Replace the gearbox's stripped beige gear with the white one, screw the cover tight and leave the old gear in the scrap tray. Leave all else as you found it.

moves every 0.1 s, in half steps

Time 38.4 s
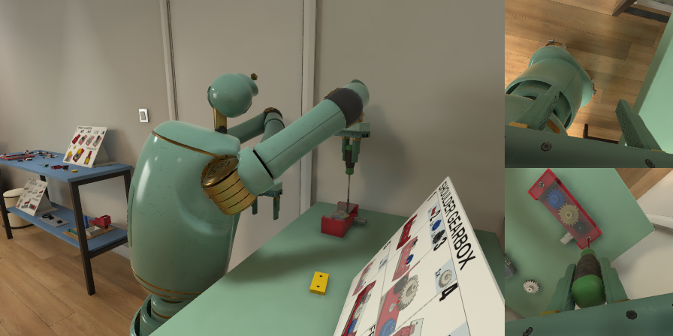C513 R580548483500600500444500583029e551503417 L509595479500600501582501443075e519515545

R501506498500384500500
R501506498500382500500
R502506501500384500500
R502506501500384500500
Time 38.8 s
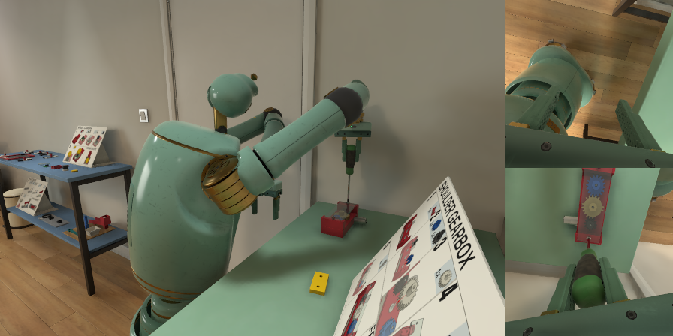C513 R580548483500600500401500513029e551503417 L509595479500600501582501443075e519515545

R502506501500384500500
R502506501500384500500
R502506501500384500500
R500506500500384500500
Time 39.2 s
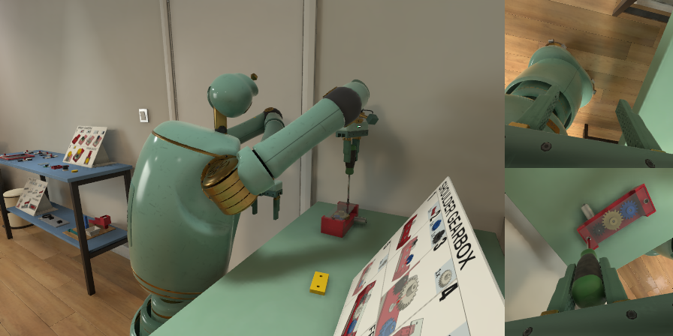C513 R581548483500600499424499434029e551502418 L509595479500600501582501443075e519515545

R499506502500384500500
R501506503500384500500
R501506503499384502500
R499506502500390500500
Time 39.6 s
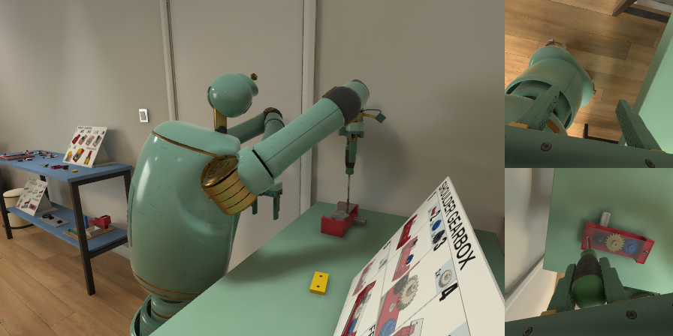C513 R581548483500600499499499400029e550502418 L509595479500600501582501443075e519515545

R500506500500430500500
R500506500500472500500
hold
hold
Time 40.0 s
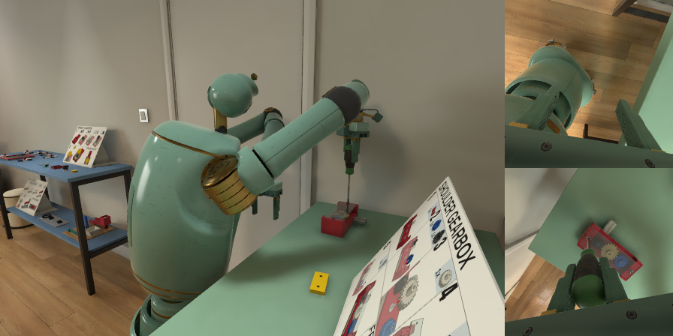C513 R581548483500600499530499404029e550502418 L509595479500600501582501443075e519515545

R498494499
R498482499500508500500
R498480499500550500500
R498488499500594500500
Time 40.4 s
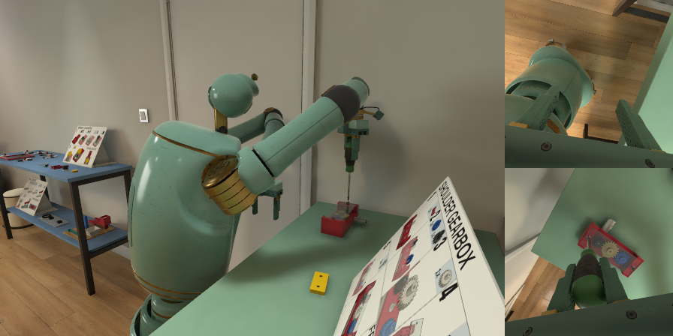C513 R581546483500600499515499401029e550501418 L509595479500600501582501443075e519515545

R498496499500616500500
R499498497500620500500
R497498497500622500500
R498498499500622500500
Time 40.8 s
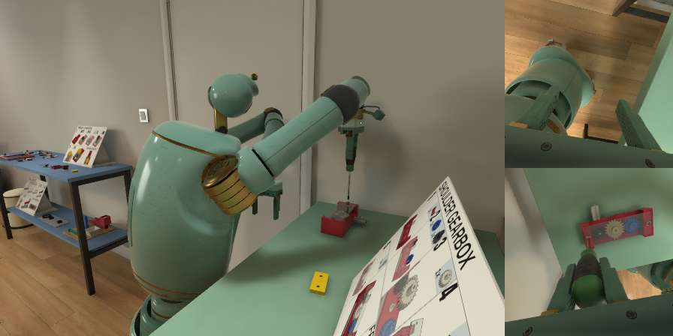C513 R581545483500600499434499425029e550501418 L509595479500600501582501443075e519515545

R498500499500622500500
R498500499500620500500
R498498499501620498500
R496498500501622498500
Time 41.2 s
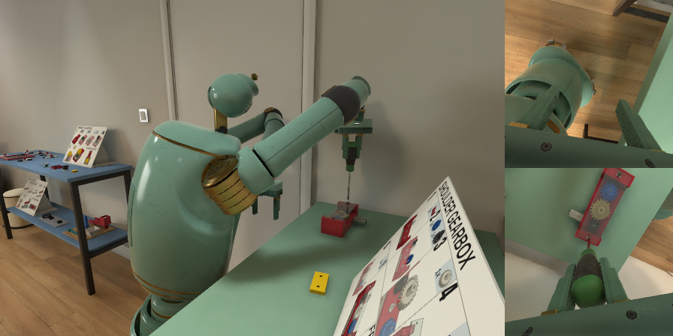C513 R581546483499600500400499504029e550501418 L509595479500600501582501443075e519515545

R496498500500622500500
R498498499500622500500
R500498500500620500500
R497498501500622500500
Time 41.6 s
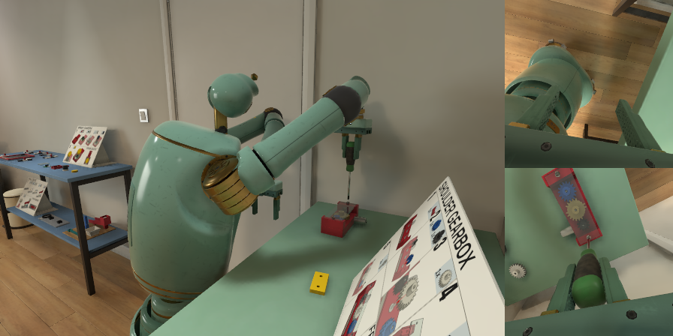C513 R580546483499600500440499580029e550502418 L509595479500600501582501443075e519515545

R497498501500622500500
R497500501500622500500
R500500500500622500500
R500498500500622500500
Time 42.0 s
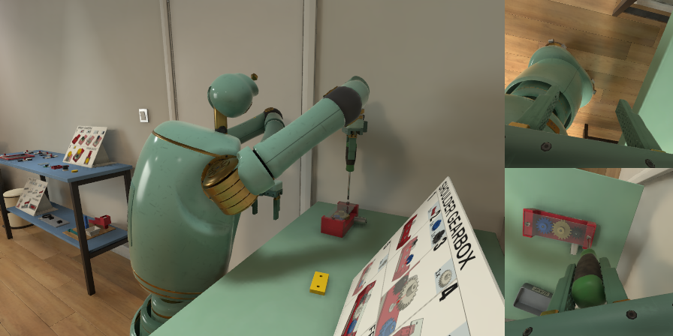C513 R580546483500600501526499597029e551502417 L509595479500600501582501443075e519515545

R500498500500620500500
R499498502500620500500
R499502502500610500500
R498506499500592500500
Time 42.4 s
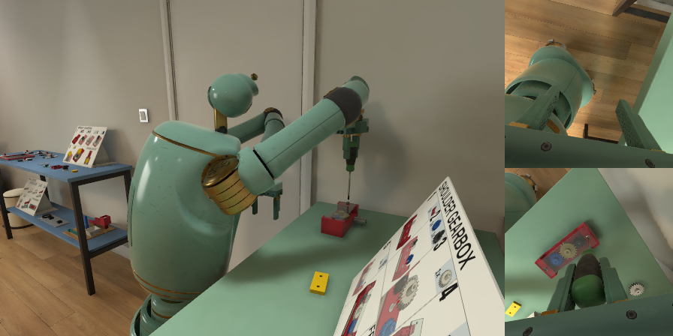C513 R580546483501600500590499544029e551503418 L509595479500600501582501443075e519515545

R498514499502554501500
R498518499502512501500
R498514499500454500500
R498506499498406499500
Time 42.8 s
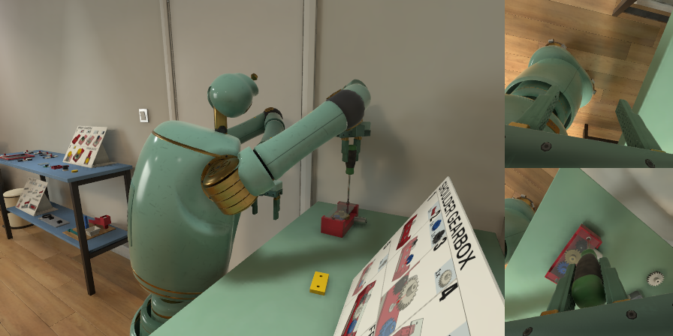C513 R580548483501600501594499534029e552504416 L509595479500600501582501443075e519515545

R498506499498384499500
R499506497500378500500
R499506497500378500500
R500506500498378499500
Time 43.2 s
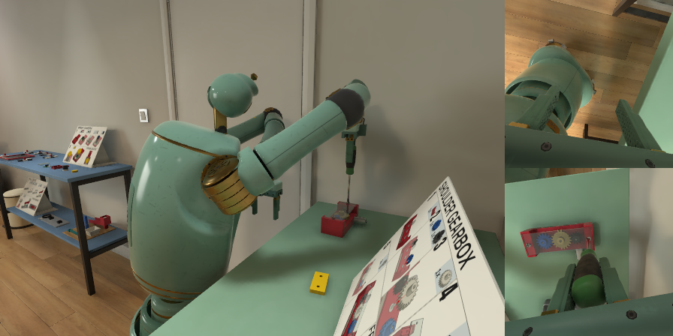C513 R580548483500600502536499593029e552504416 L509595479500600501582501443075e519515545

R500506500498378499500
R501506498500380500500
R501506498500378500500
R501506498500378500500
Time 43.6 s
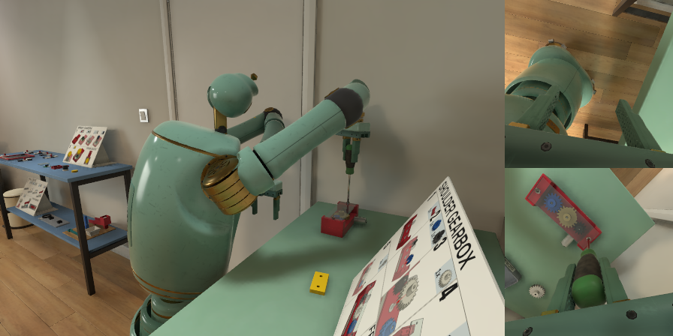C513 R580548483499600500451499587029e551503417 L509595479500600501582501443075e519515545

R500506500500378500500
R501506498500378500500
R500506500500378500500
R500506500500380500500
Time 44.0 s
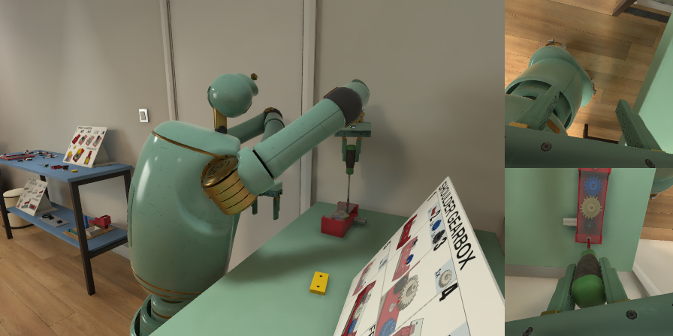C513 R580548482499600499402500518029e551503417 L509595479500600501582501443075e519515545

R502506501500380500500
R502506501499378502500
R502506501499378502500
R500506500500378500500
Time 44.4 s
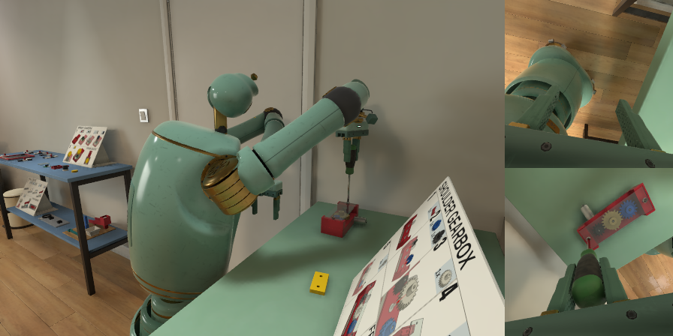C513 R581548483500600499423499436029e550502418 L509595479500600501582501443075e519515545

R500506500500378500500
R499506502499378502500
R499506502499380502500
R499506502500386500500
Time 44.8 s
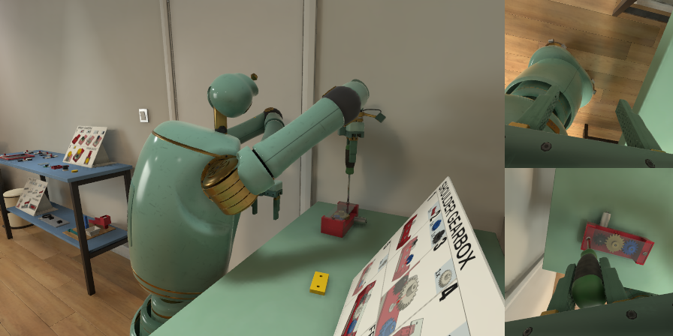C513 R581548483501600499500499400029e550502418 L509595479500600501582501443075e519515545

R498506499500426500500
hold
R500506500499494502500
hold
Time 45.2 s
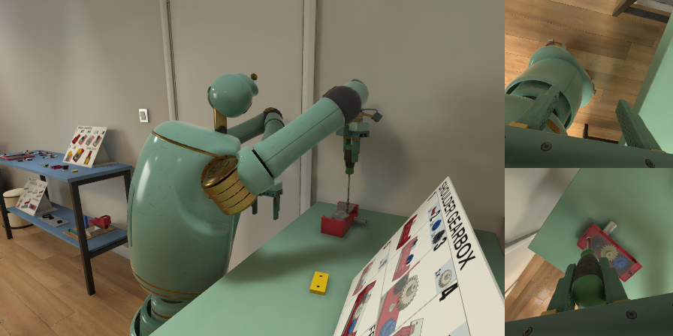C513 R581548483501600500532499405029e550502417 L509595479500600501582501443075e519515545

hold
R498492499
R498482499500508500500
R496480499500548500500
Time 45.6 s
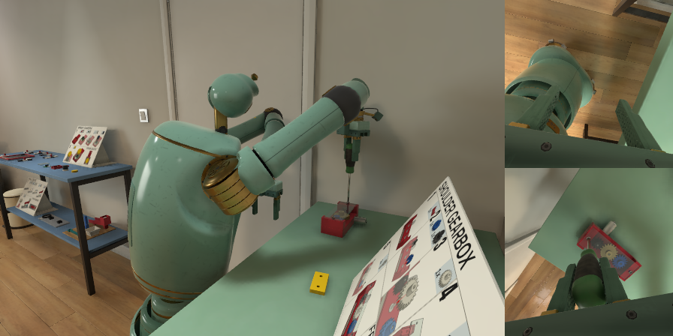C513 R581547483501600500530499405029e550501418 L509595479500600501582501443075e519515545

R496488499500594500500
R499496497500616500500
R501500498500620500500
R498498499500622500500
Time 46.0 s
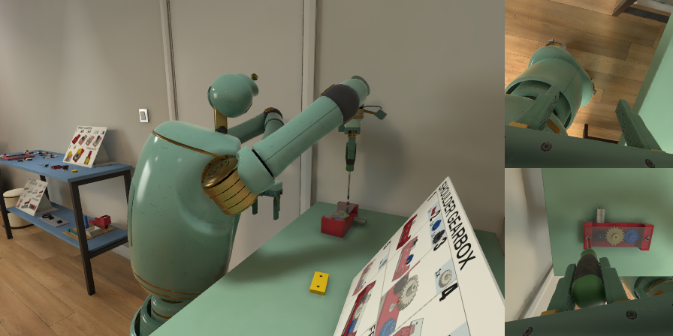C513 R581545482500600499455499411029e549501418 L509595479500600501582501443075e519515545

R496498499500622500500
R496498499500620500500
R498500499500622500500
R498498499500622500500
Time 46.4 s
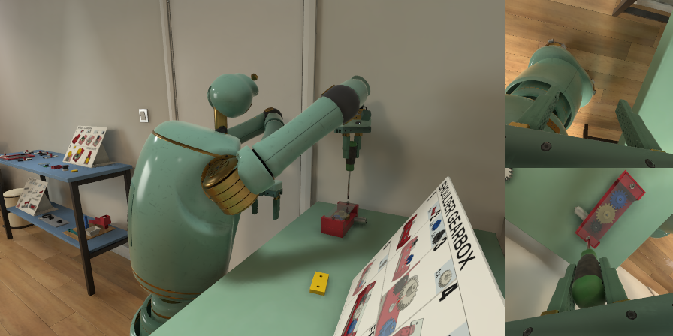C513 R581545482499600499402499479029e550501418 L509595479500600501582501443075e519515545

R497498501501622498500
R497498501501620498500
R498500499500620500500
R498498499499622502500
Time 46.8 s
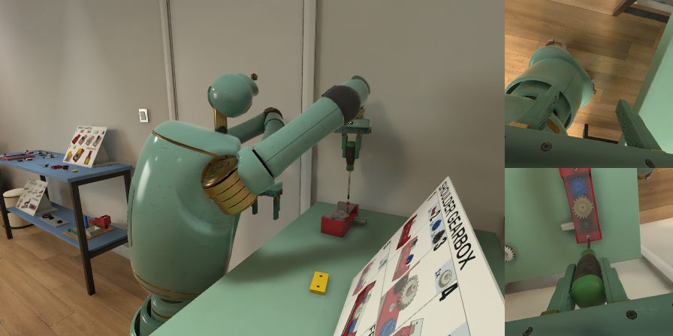C513 R580545483499600500422499563029e550502418 L509595479500600501582501443075e519515545

R497498501500622500500
R497498501500622500500
R497498501500622500500
R500498500500622500500
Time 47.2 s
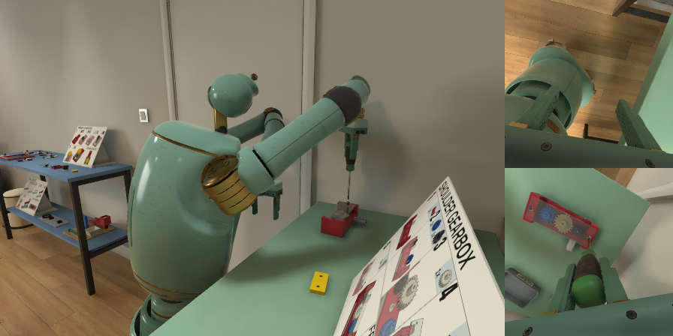C513 R580545483499600501500499600029e550502417 L509595479500600501582501443075e519515545

R499500502500622500500
R499500502500622500500
R500498500500620500500
R500500500500610500500
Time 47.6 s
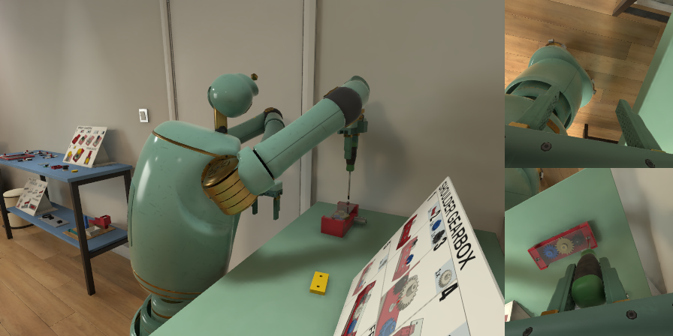C513 R580545483500600501578499562029e551502417 L509595479500600501582501443075e519515545

R498506499500590500500
R498514499500554500500
R498520499500512500500
R498514499500456500500
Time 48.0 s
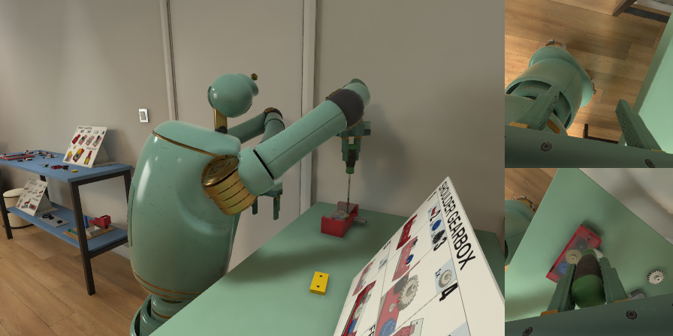C513 R580548483501600501597499526029e552504417 L509595479500600501582501443075e519515545

R498506499500408500500
R498506499500384500500
R498506499500378500500
R498506499500378500500
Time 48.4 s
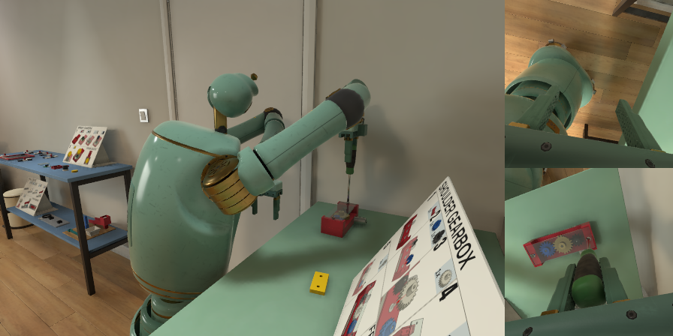C513 R580548483500600501553499585029e552503416 L509595479500600501582501443075e519515545

R498506499498380499500
R498506499498378499500
R501506498500378500500
R501506498499378502500
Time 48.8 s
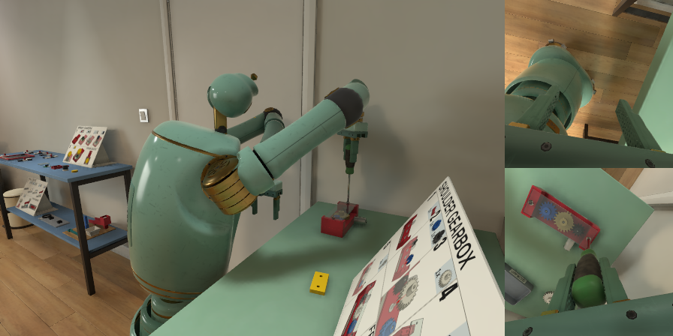C513 R580548483499600501469499595029e551503417 L509595479500600501582501443075e519515545

R501506498500378500500
R500506500498380499500
R501506498500380500500
R501506498500378500500
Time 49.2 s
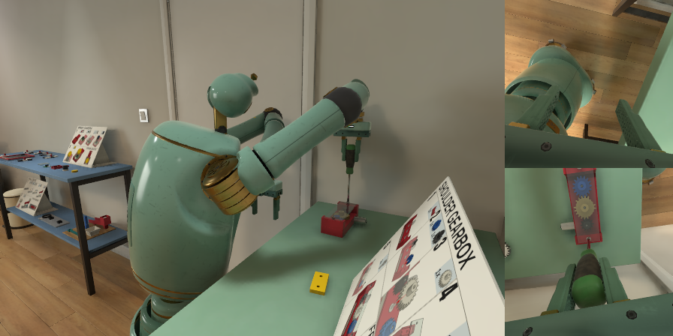C513 R580548483499600499407500538029e551503417 L509595479500600501582501443075e519515545

R501506498500378500500
R502506501498380499500
R502504501498380499500
R502504501500378500500
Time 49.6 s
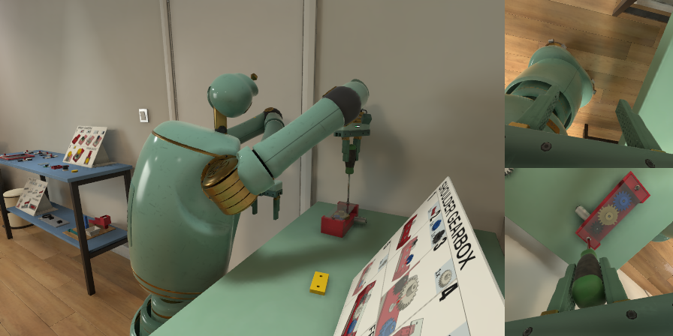C513 R580548483500600499411500454029e550502418 L509595479500600501582501443075e519515545

R502504501500378500500
R502504501500380500500
R499504502500380500500
R499504502500378500500
